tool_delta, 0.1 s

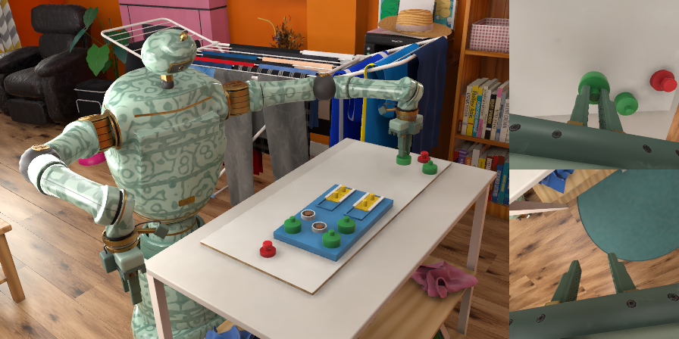R -304 680 854, 0 100 0, 55 0 -83, 41. L 457 693 1530, 1 100 0, 83 -1 56, 14. Base. Camera 786, -3 43 90, 100 6 0

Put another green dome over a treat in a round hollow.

R500500500 L487448489501500500486
